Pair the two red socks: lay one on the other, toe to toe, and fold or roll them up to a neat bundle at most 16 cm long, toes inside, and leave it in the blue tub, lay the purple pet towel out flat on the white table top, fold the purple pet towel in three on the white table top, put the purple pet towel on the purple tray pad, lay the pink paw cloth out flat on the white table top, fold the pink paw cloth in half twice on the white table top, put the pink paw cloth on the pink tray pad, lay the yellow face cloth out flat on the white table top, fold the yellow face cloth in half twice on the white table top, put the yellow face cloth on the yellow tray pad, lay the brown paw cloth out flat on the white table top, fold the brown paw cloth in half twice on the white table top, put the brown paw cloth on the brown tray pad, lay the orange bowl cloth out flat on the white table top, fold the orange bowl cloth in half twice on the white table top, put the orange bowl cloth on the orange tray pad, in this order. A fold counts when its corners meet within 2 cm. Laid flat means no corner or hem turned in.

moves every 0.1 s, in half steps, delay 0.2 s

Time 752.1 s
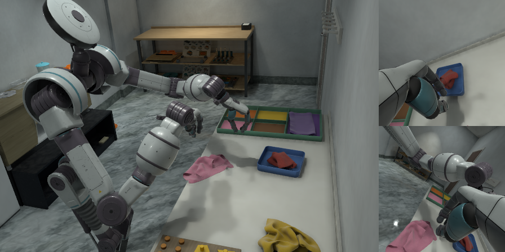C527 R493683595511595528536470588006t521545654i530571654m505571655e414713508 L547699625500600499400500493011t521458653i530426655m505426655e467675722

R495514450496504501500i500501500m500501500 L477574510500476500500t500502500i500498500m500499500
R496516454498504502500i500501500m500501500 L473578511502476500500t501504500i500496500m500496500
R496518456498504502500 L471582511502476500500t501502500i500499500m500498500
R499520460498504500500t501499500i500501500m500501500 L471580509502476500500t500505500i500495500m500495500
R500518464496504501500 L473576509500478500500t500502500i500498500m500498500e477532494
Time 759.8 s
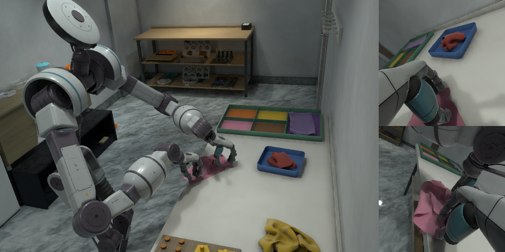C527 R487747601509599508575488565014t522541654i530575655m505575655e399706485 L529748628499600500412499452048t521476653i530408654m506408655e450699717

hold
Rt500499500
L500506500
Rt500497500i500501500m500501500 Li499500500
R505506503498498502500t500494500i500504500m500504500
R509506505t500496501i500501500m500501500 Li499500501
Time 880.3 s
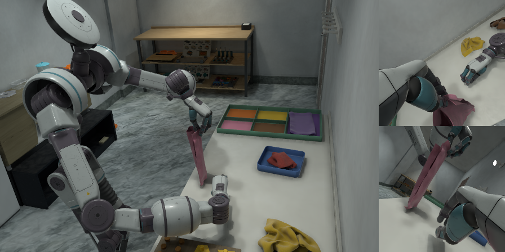C527 R520743565513574566514433573010t521543653i530573655m506573654e406704487 L499683598491600503405491530000t523450654i531434656m506439655e475672711

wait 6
R499498494 L508504497502500502500
R497498484498502500500e496490487 L519510495503500504500
R496496474496502501500 L529514491501500508500
R494496468496504501500 L535518490502500510500
R494496468496504501500 L541522489504500511500
R494496467494504501500 L544526486504500510500
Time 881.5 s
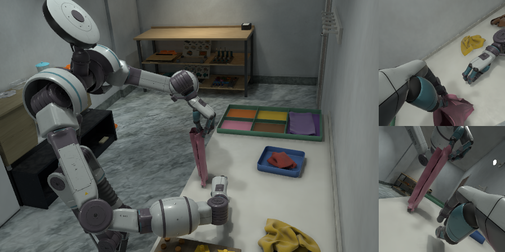C527 R519742560514576564516434574010t521543653i530573655m506573654e404702484 L505686597486599504405486529000t523450654i531434656m506439655e476672708

R494492465494504501500 L544526486504500510500
R492494465494504503500 L543530488501500508500
R492494467494502503500 L541530489501500508500
R495494472494502501500e492484477 L541530489501500508500
R496496478 L541530489503500508500e509498482
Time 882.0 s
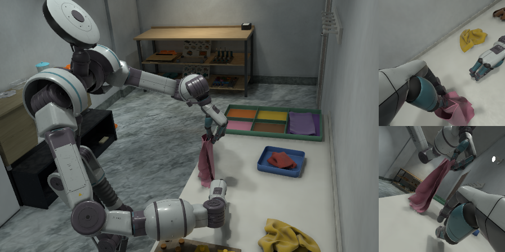C527 R517741551515579560519439577010t521543653i530573655m506573654e400699478 L515693593477597507407476529000t523450654i531434656m506439655e478673703

R497496482496502501500 L540532487503500506500
R498496486496502501500 L538530487501500506500
R496498489 L537534490501500506500
R496498490498502500500 L537536490501498506500
R499496492498502500500 L538534487501500506500
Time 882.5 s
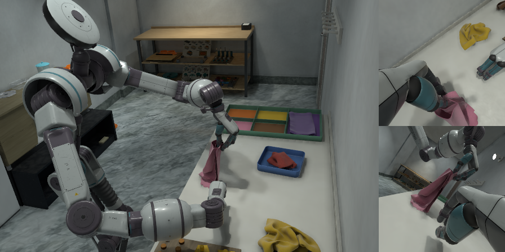C527 R516740547515581556521442578010t521542653i530573655m506573654e398697475 L526701591470595510409468528000t523450654i531434656m506439655e480674697

R499498492 L539536489503500506500
R497498494498500500500 L539536491503500506500
R499498494 L539534489501500506500
R499498496498502500500 L539534489501500506500
R500498498498502502500 L537534490501500504500
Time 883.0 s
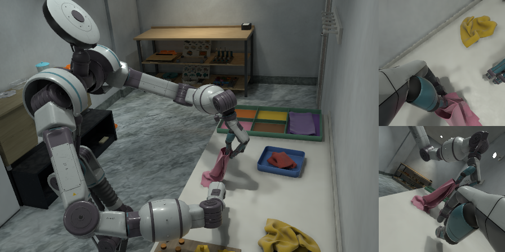C527 R516739545516582555522443579010t521542653i530573655m506573654e397696473 L536710588464592511412462527000t523450654i531434656m506439655e482675690

L539532489501500504500
R500498500498500500500 L539530489503500504500
R500498500 L538532487503500504500
L540532487500498502500e509492470
L540530487500500502500
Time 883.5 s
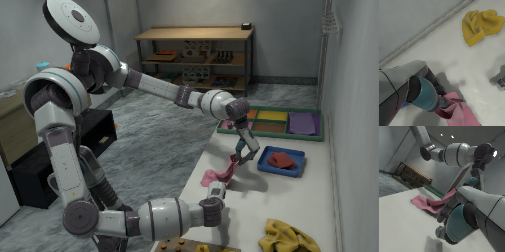C527 R516739544515583553523444580010t521542653i530573655m506573654e397695473 L546719585459590513414457527000t523450654i531434656m506439655e484675681

R500498500498500500500 L541530489501500504500
L537532490501500504500
L537528491
R500500500 L533526490500500500500
L527522493
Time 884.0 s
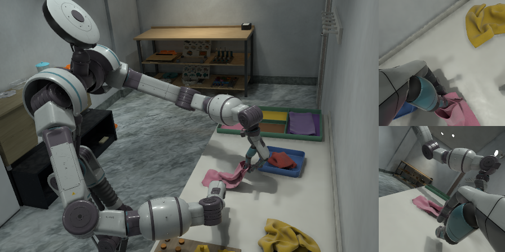C527 R516739544515584553523445580010t521542653i530573655m506573654e397694472 L556727582455588514416453526000t523450654i531434656m506439655e486673671

L519516495502500500500
L510508498
hold
hold
L500500500
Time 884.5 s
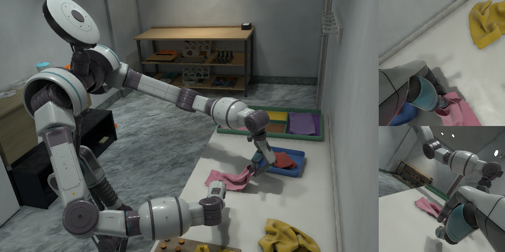C527 R516739544515584553523445580010t521542653i530573655m506573654e397694472 L560731581455588515416452526000t523450654i531434656m506439655e487672666

hold
hold
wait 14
R498500513500502500500
R495498529500506500500
R490498546498508500500
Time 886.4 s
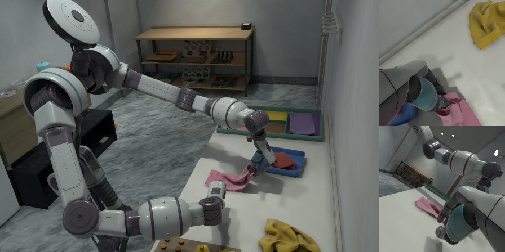C527 R516739544515584553523445580010t521542653i530573655m506573654e397694472 L560731581455588515416453526000t523450654i531434656m506439655e487672666

R490496557498512500500e485502495
R491496566500514500500
R492498570500514500500
R494500572500514500500
R496500572500514500500e501506504
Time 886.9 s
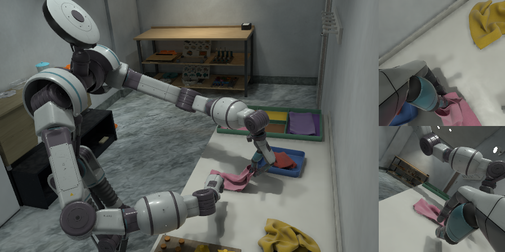C527 R514738558520584550531446578010t521542653i530573655m506573654e394696472 L560731581455588515416453526000t523450654i531434656m506439655e487672666

R501500573500514498500
R502500571500514498500
R502504569500514500500
R502506560500514500500
R503506550502510500500
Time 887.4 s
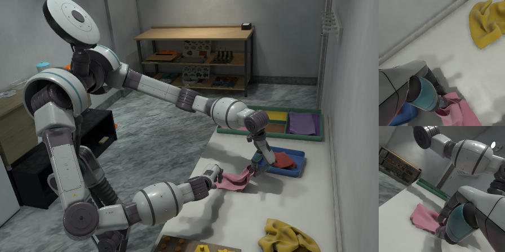C527 R514738575525585547540447575010t521542653i530573655m506573654e395698474 L560731581455588515416453526000t523450654i531434656m506439655e487673666

R505504538502508498500e512502508 L500500500
R501502520
hold
hold
hold
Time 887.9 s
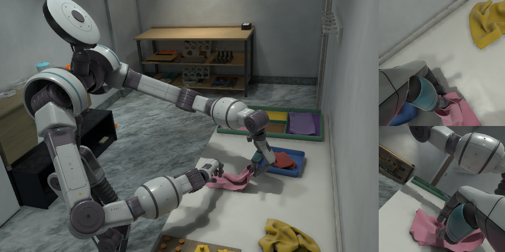C527 R515739587529584545546446571010t521542653i530573655m506573654e398698476 L560731581455588514416453526000t523450654i531434656m506439655e487672666

hold
hold
hold
hold
R501500508496504503500m500501500
R503500516493508507500t500499500i500501500m500502500
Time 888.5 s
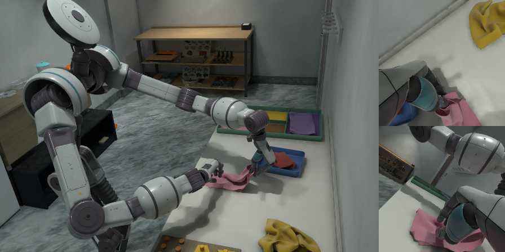C527 R515739587529584545546446571010t521542653i530573655m506573654e398698476 L560731581455588515416453526000t523450654i531434656m506439655e487672666

R504500524490514510500t500496500i500504500m500505500
R501502528488518510500t500499500i500501500m500501500
R499504531486520511500t500496500i500504500m500504500
R497506527486522513500t500499500i500501500m500501500
R498508521484524513500t500495500i500505500m500505500
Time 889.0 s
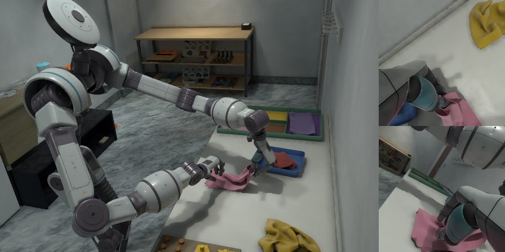C527 R515741592527590533559457569016t521540653i530576655m506576654e402700480 L560731581455588515416453526000t523450654i531434656m506439655e487673666

R495512517484524513500t500499500i500501500m500501500
R492514512488520510500t500496500i500504500m500504500
R487516508491512506500t500494500i500506500m500506500
R484518503494506503500t500493500i500507500
R484516503m500504500
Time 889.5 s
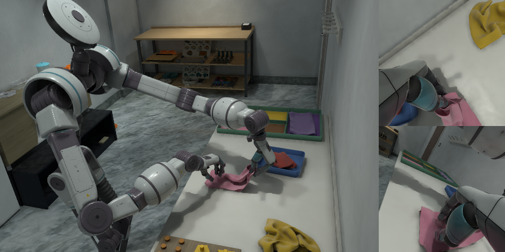C527 R513744595522596519574471561026t521535653i530581655m506582654e400710490 L560731581455588514416453526000t523450654i531434656m506439655e487672666

R490510500m500502500
hold
hold
hold
hold
R498500500
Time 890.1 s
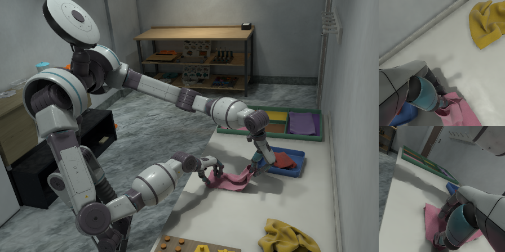C527 R511746595522596518575472560036t521530653i530586655m506586655e398711491 L560731581455588515416453526000t523450654i531434656m506439655e487672666

R496502499
R494502499
R493502497
R491504497
R491506497
R489504498
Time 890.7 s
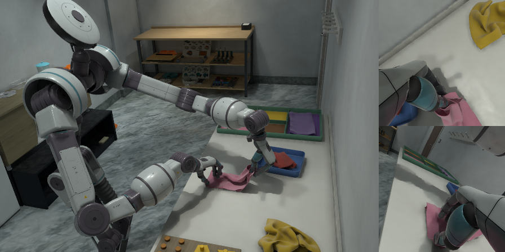C527 R509747595522596518575472560036t521530653i530586655m506586655e396711490 L560731581455588514416453526000t523450654i531434656m506439655e487672666

R491502495
R491504495
R491504497
R492502499
R494502499
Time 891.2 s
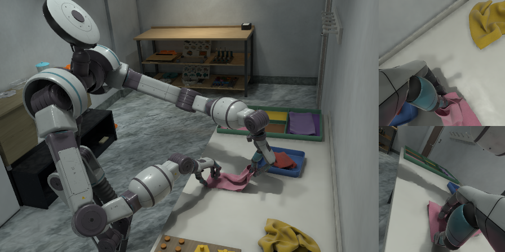C527 R507748594522596518575472560036t521530653i530586655m506586655e394712489 L560731581455588514416453526000t523450654i531434656m506439655e487672666

hold
hold
Rt501498501
hold
Rt501497501
hold
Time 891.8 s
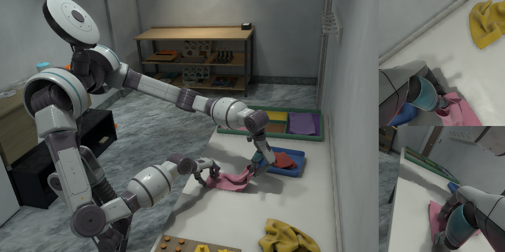C527 R506748594521596518575472561035t521531653i530586655m506586655e394712489 L560731581455588515416453526000t523450654i531434656m506439655e487672666

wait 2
Rt501496500
hold
R500502500
R502502498
R504502497t500497500
R507502495
R509502492
R509502492
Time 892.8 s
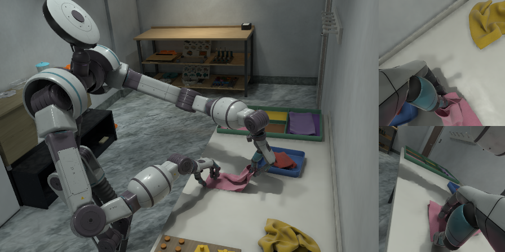C527 R507748594521596518575472560037t522529653i530586655m506586655e394711489 L560731581455588515416453526000t523450654i531434656m506439655e487673666

R509502492t499498501
R509502492t498499501
R511502492
R511502494
R511502494t498499500
